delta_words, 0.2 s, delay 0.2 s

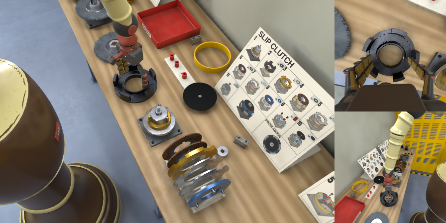R -139 911 741, 0 100 0, 73 0 -68, 110. Base. Camera 962, 0 84 54, 100 0 0

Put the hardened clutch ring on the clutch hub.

R right 1 down 11 near 1
